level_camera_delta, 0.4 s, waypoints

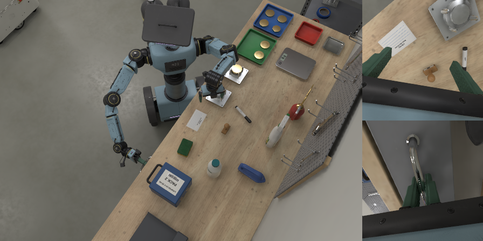R -264 1858 518, 83 0 -55, 0 100 0, 11. L 120 1571 822, 0 100 0, 98 0 21, 110. Camera 2656, -3 92 40, 100 3 0

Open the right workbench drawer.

R368502589500499499490 L500500501500500500500
